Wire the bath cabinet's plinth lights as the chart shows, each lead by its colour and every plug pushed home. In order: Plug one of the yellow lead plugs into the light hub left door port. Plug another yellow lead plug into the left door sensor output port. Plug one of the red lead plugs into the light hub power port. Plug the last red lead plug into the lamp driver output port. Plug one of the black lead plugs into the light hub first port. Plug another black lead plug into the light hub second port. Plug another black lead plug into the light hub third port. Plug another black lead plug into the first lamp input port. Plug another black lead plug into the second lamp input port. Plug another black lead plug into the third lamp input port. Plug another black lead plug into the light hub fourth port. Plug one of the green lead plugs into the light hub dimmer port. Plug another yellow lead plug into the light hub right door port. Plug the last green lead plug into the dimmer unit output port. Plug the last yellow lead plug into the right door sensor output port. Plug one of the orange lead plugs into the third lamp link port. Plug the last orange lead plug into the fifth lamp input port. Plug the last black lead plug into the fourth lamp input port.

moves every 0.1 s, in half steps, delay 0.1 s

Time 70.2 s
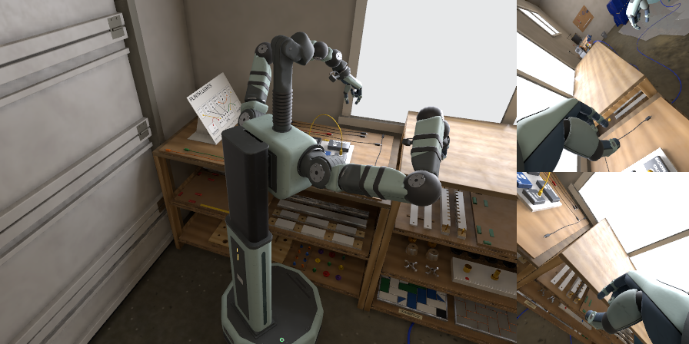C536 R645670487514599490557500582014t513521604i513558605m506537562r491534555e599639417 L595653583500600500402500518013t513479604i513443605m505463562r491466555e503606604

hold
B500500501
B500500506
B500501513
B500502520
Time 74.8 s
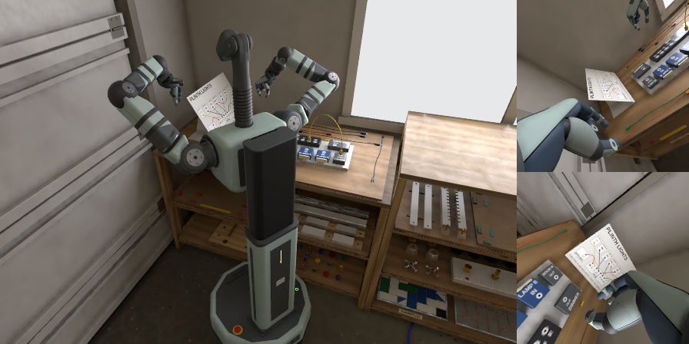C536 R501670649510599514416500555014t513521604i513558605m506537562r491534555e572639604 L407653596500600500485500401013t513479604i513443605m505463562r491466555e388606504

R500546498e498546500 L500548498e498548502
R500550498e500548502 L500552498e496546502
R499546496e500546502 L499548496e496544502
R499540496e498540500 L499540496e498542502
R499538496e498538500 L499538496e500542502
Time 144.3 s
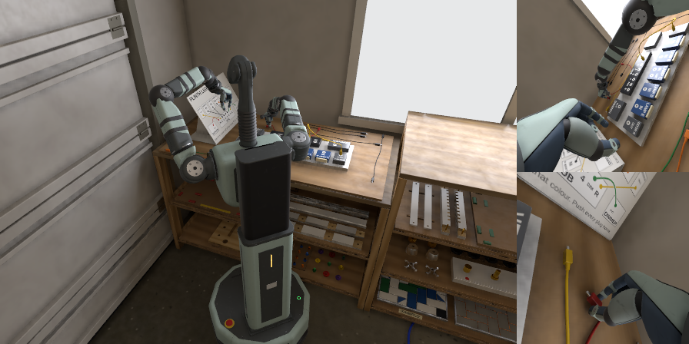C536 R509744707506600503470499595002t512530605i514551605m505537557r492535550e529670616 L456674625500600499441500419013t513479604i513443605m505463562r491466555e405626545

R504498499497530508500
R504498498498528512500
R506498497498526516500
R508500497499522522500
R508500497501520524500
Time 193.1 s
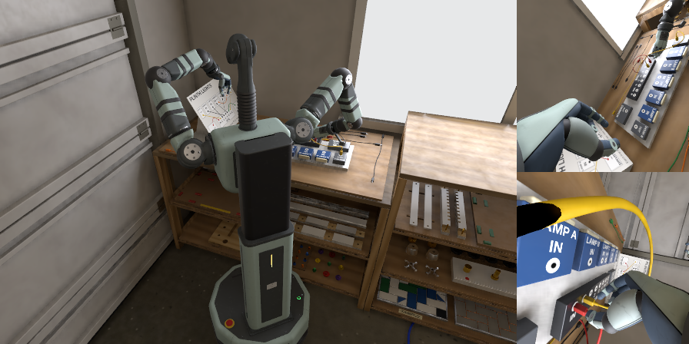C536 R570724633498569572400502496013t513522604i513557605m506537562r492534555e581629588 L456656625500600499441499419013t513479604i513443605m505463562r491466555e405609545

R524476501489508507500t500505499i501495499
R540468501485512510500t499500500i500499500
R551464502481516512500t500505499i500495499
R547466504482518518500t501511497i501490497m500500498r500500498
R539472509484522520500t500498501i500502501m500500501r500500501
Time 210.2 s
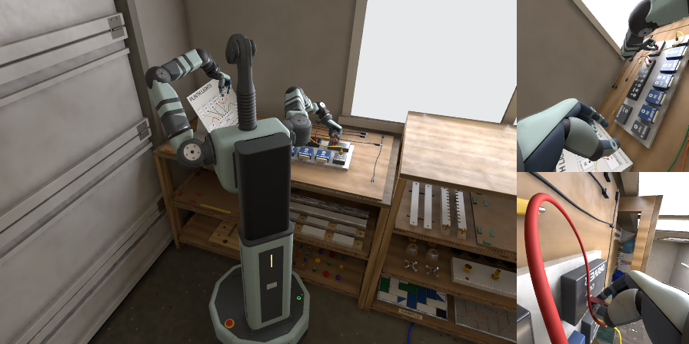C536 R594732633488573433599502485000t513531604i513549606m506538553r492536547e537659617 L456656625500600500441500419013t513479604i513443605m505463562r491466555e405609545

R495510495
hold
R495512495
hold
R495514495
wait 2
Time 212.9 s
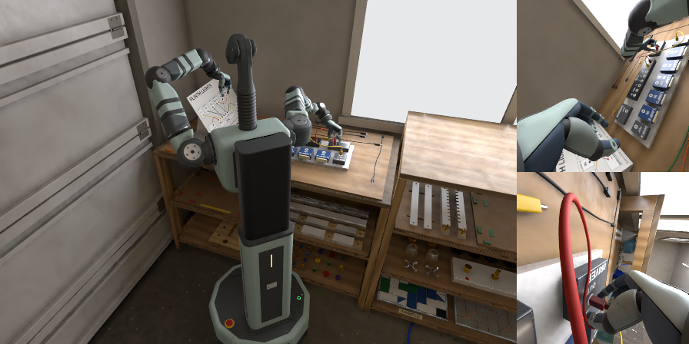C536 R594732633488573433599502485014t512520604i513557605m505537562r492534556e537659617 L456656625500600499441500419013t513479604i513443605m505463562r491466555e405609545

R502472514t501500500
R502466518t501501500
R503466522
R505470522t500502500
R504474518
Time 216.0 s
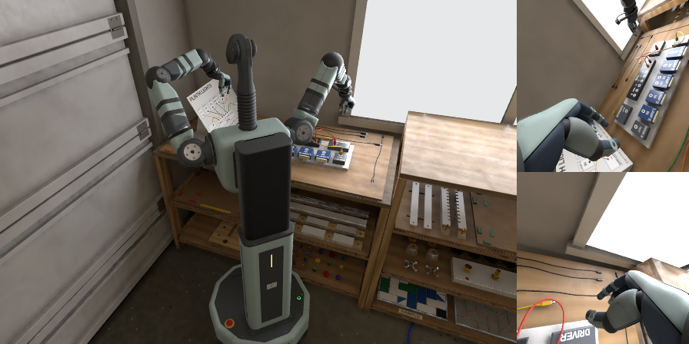C536 R605697654474596507585519549012t513522604i513557605m505537562r492534556e570611580 L456656625500600499441500419013t513479604i513443605m505463562r491466555e405609545

R505494505528486511500e527506478
R505496505528486511500e522508485
R504496503525486509500e515510494
R502496502519488508500e512510500
R500498500515492506500
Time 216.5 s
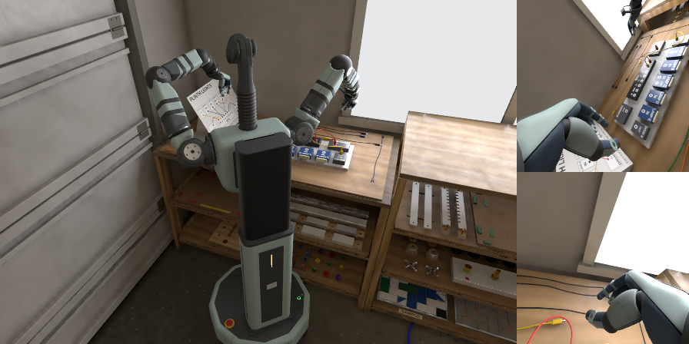C536 R606696657462589526575513565012t513522604i513557605m505537562r492534556e576612574 L456656625500600499441500419013t513479604i513443605m505463562r491466555e405609545

R500498500e506506503
hold
R500496498502500500500
hold
hold
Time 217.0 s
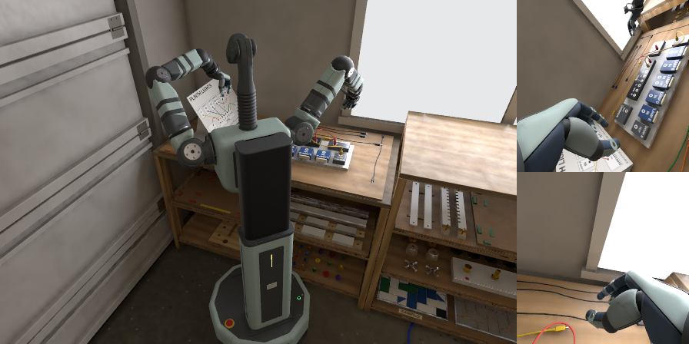C536 R606696657459586531572510568012t513522604i513557605m505537562r492534556e577613574 L456656625500600499441499419013t513479604i513443605m505463562r491466555e405609545

hold
R498498496 L502498498 B500500502
L506498499500502500500 B500500504
L510500501500504500500 B500500507
L516500500500504500500 B500500510
L520500501500504500500 B500500513
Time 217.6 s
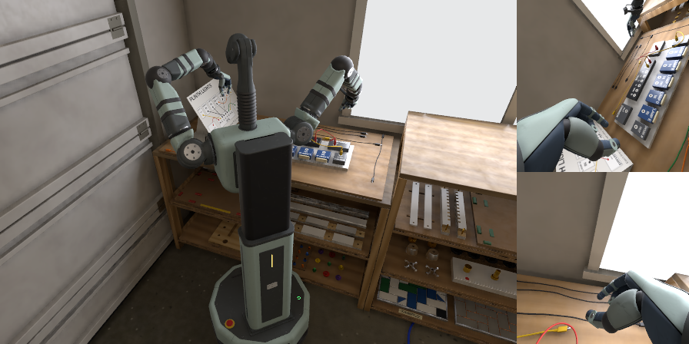C536 R604696658458586530572510569012t513522604i513557605m505537562r492534556e577613575 L457656625500600499440499420013t513479604i513443605m505463562r491466555e406609545

L523498503500506500500 B500500515
L527498505502508500500 B500500517
L529500506502508500500 B500500519
L531500506500508500500 B500500521
L533500506500508500500 B500500522
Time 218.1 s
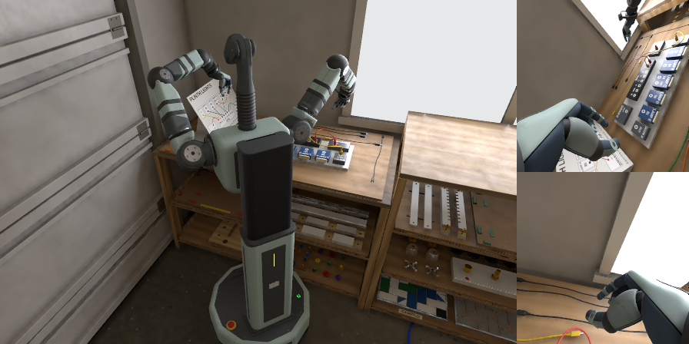C536 R595696665457586528567510573012t513522604i513557605m505537562r492534556e573613580 L457656625500600500440500420013t513479604i513443605m505463562r491466555e408609543

L537498507500510500500 B500500523
L537498507500510500500 B500500523
L537498507500508500500 B500500523
L535498506502508498500 B500500523
L533498506502510498500 B500500522
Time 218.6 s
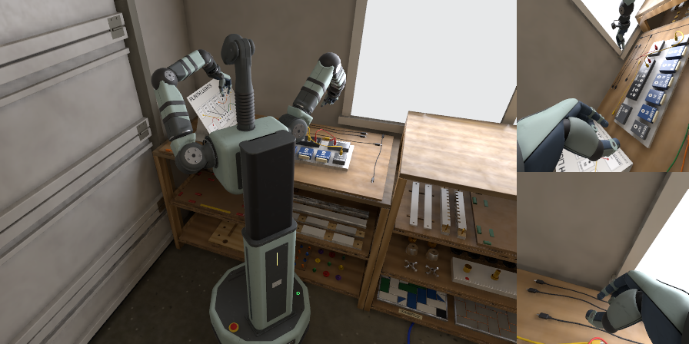C536 R582696673455586524561510579012t513522604i513557605m505537562r492534556e566613586 L457656625499600499441499419013t513479604i513443605m505463562r491466555e412610541

L533498506500508500500 B500500521
L531500504500508500500 B500500520
L529500504500508500500 B500500518
L525500505500506500500 B500500516
L523498503500504500500 B500500514
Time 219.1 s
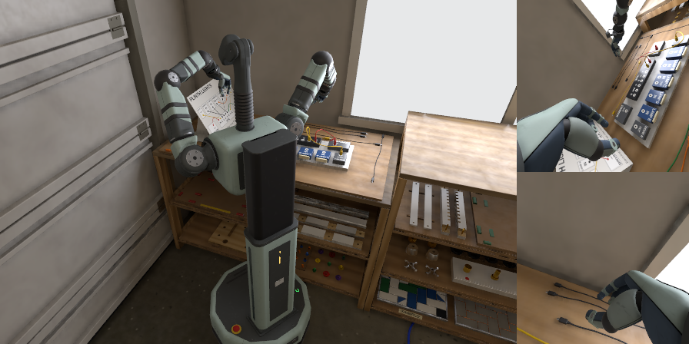C536 R568696680453586520554510583012t513522604i513557605m505537562r492534556e559613593 L456656625500600499440499420013t513479604i513443605m505463562r491466555e416611539

L516498500502504500500 B500500511
L512498498502504500500 B500500509
L508500499 B500500506
hold
hold
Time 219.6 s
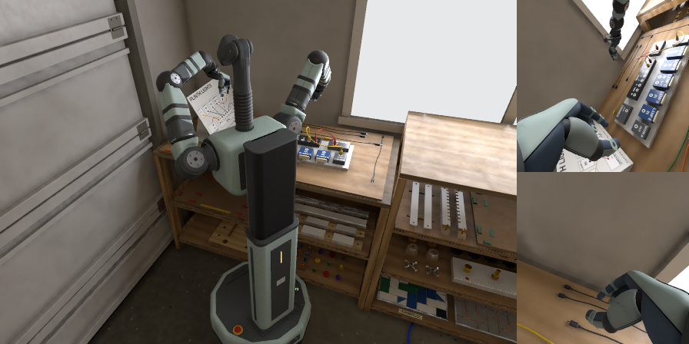C536 R562696683452586519551510585012t513522604i513557605m505537562r492534556e557613595 L456656625500600500441500419013t513479604i513443605m505463562r491466555e417611538

L499498496500500500500
hold
L499498496
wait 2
R499500496 L499502496
R499510496e501516504 L499512496e502516504
R499528496e501534504 L499528496e504532503
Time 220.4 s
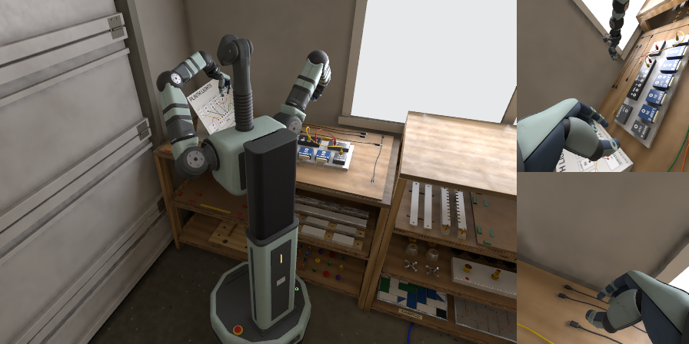C536 R562696683452586519551510585012t513522604i513557605m505537562r492534556e557613595 L456657625500600500441500419013t513479604i513443605m505463562r491466555e417611538

R500542498e501546504 L499542496e502544504
R500544498e501548506 L500546498e502546504
R500540498e501546504 L500542498e502544504
R499528496e500538500 L499530496e504538503
R499512496
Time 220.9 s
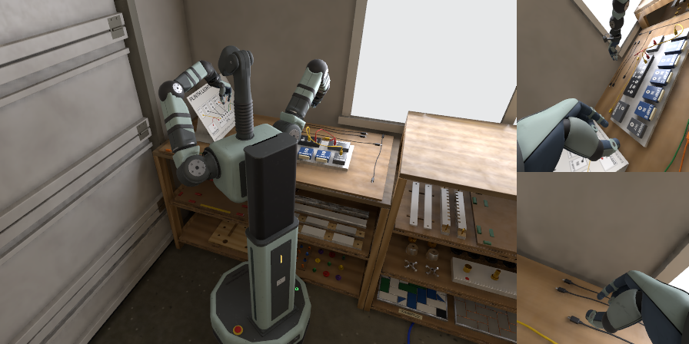C536 R562708683452586519551510585012t513522604i513557605m505537562r492534556e557625595 L456668625500600499441499419013t513479604i513443605m505463562r491466555e417623538

R499500496 L499500494
hold
hold
hold
R500512500502498502500e502512512
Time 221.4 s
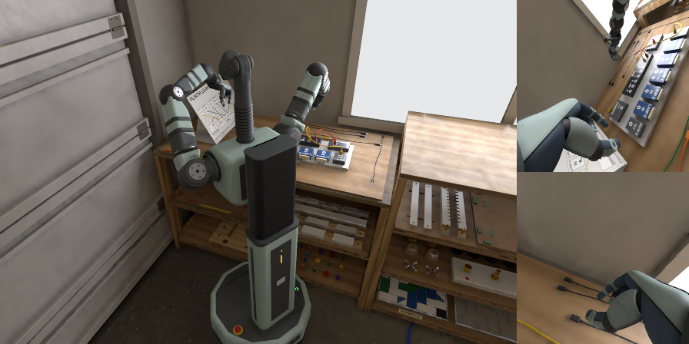C536 R562708683452586519551510585012t513522604i513557605m505537562r492534556e557625595 L456669625500600500441500419013t513479604i513443605m505463562r491466555e417624538

R502524500507496505500e503522522
R506540499509492509500e511534527
R508548501511490511500e522546529
R508560503514490512500e529562535
R509564507516490514500e529574539
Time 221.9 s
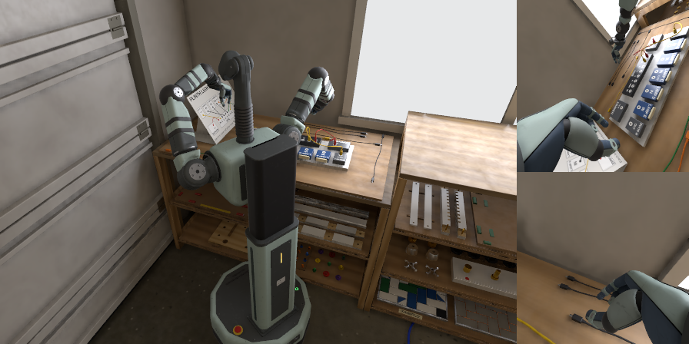C536 R563718684445581522545507589012t513522604i513557605m505537562r492534556e559632600 L456669625500600500441500419013t513479604i513443605m505463562r491466555e417624538

R511562507516490514500e533580536
R513556504514490512500e534580526
R510542503511492509500e527570519
R508530501507494507500
R502512500504496503500
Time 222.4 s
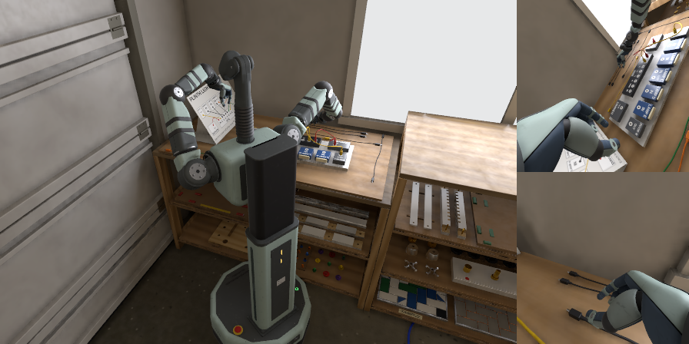C536 R565732686435572525537501593012t513522604i513557605m505537562r492534556e567650607 L456669625500600500441500419013t513479604i513443605m505463562r491466555e417624538

hold
hold
hold
R492502499
R484508502500502502500
R478514501
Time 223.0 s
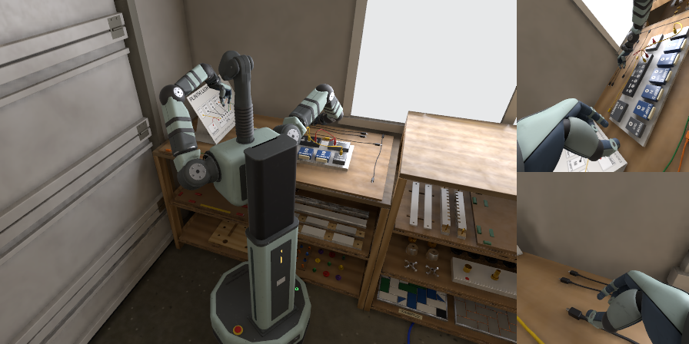C536 R565734686434571525536500593012t513522604i513557605m505537562r492534556e568654607 L456669625500600500441500419013t513479604i513443605m505463562r491466555e417624538

R474518499500502500500
R474520501500502500500
R476524503500504500500
R480526503
R484526500
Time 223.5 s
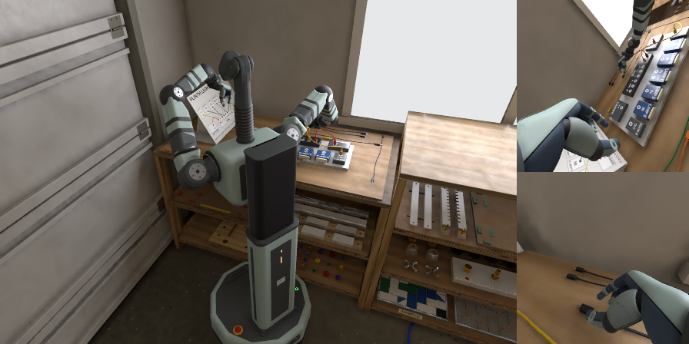C536 R559739688434570527538500592012t513522604i513557605m505537562r492534556e567656609 L456669625500600500441500419013t513479604i513443605m505463562r491466555e417624538

R488522500
R492518499
R496508499
R498500498
Rt499504499i500496499r500500499
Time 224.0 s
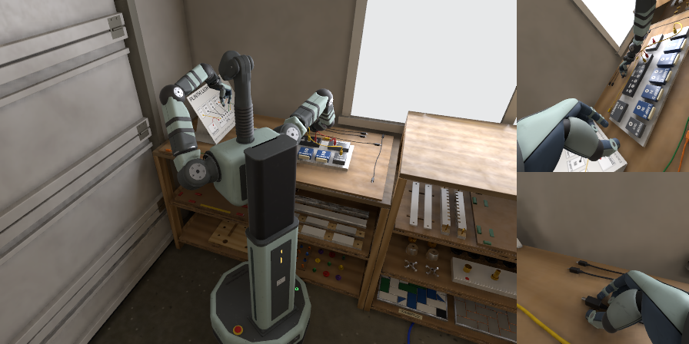C536 R556745689434570527539500592012t513522604i513556605m505537562r492534556e568660610 L456669625500600500441500419013t513479604i513443605m505463562r491466555e417624538

Rt500509498i501491498m500500497r500500498
Rt500508498i501493498r500500497
R498500500t500506499i501495499
R494500501t499494502i499507502m500500502r500500502
Rt499492502i499508502m500499503
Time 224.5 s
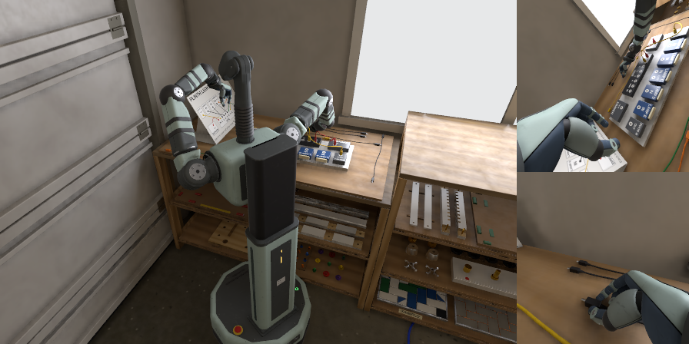C536 R556745689434570527539500592003t514528603i514550604m505537559r492534553e568661610 L456669625500600500441500419013t513479604i513443605m505463562r491466555e417624538

Rt498491502i498508502
Rt498493501i498506501m500500501
hold
Rt498502500i499500500
Rt499507500i500495500
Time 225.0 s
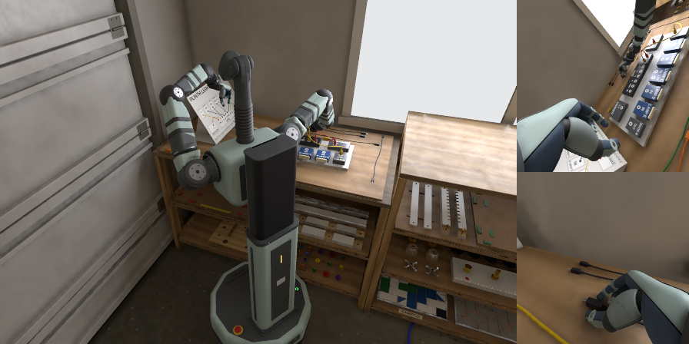C536 R555745689434570527539500592013t513521605i513556605m505536562r492534556e568661610 L456669624500600500441500419013t513479604i513443605m505463562r491466555e417624538

R500504498500500500500
Rt499507500i500494500
Rt499507500i501493500
Rt499507499i501493499
Rt499507499i501492499
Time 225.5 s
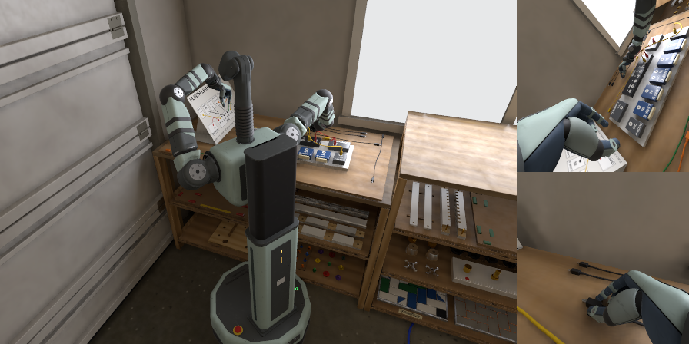C536 R555745690434570528539500592003t514528606i513551606m505536562r492534556e568661610 L456669624500600500441500419013t513479604i513443605m505463562r491466555e417624538

Rt499508497i501492497r500500499
Rt500514495i502486495m500500498r500500498
Rt501519492i504481491m500500497r500500497
hold
R499500492t501519493i504481492m500500497r500500498
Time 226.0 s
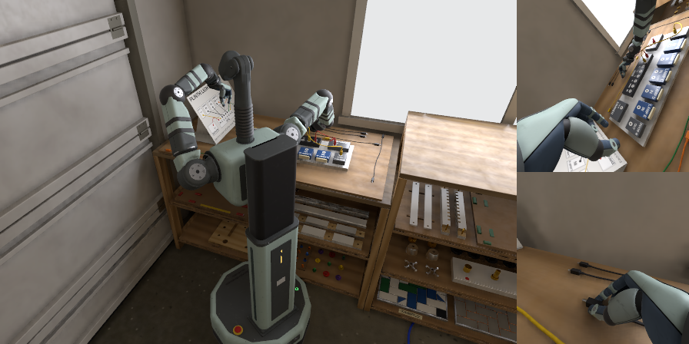C536 R555745690434570528539500592000t514530605i513549606m505537560r492534553e568661610 L456669625500600500441500419013t513479604i513443605m505463562r491466555e417624538

R501490490498500496500r500500498
R501476490497498494500
R499458492499498492500t500516494i503483494m500500497r500500498
R501450490496498488500t500511496i502488496r500500498
R500448488495498480500t500509497i502490497r500500498
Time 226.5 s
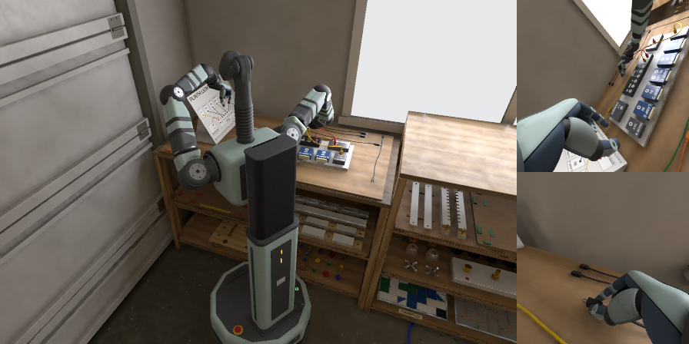C536 R555740688438574526538500593000t513530605i513549606m505537557r492534551e566655610 L456669625500600500441500419013t513479604i513443605m505463562r491466555e417624538

R500452486493498475500m500500498r500501498
R498458484492498473500
R498462482492498473500m500501498
R497464476492498473500
R497468474492498473500r500501499
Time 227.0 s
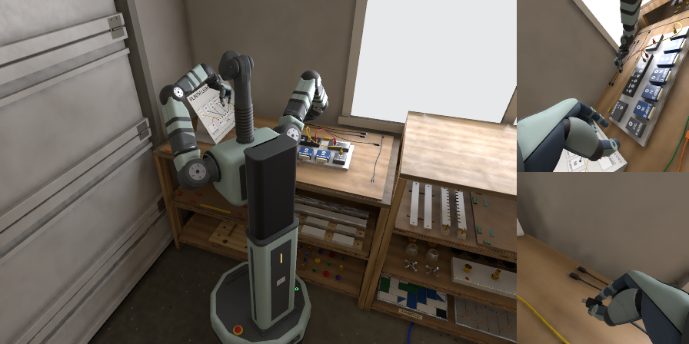C536 R556729684456588520536497593001t513530605i514549606m505537554r492535548e553638609 L456669625500600499441500419013t513479604i513443605m505463562r491466555e417624538

R495470476492496471500
R495474478492496471500
R495478478492498473500
R495482476491498473500
R495488476491496473500
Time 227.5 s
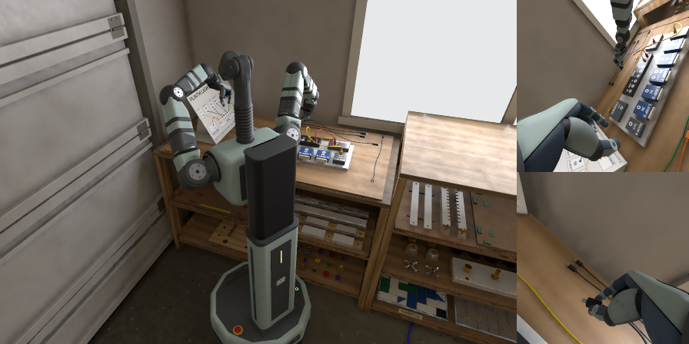C536 R555722678482598511532495594001t513530605i514549606m505538553r492536548e534627607 L456669625500600500441500419013t513479604i513443605m505463562r491466555e417624538

R493492477492496471500
R493494475492498471500
R491492475492498473500
R491490475492498473500t502510497
R491492475492498471500
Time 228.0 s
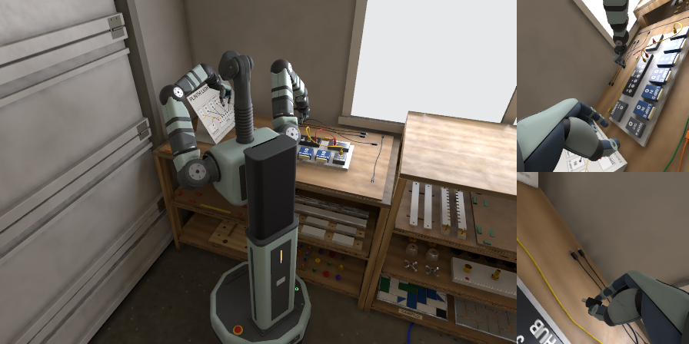C536 R554721672508600503528495596001t513530605i514549606m505538553r492536548e517624605 L456669625500600500441500419013t513479604i513443605m505463562r491466555e417624538

R489492475492498473500
R487494475492496473500
R489494473492496471500
R488494471492498471500
R488496469492498473500
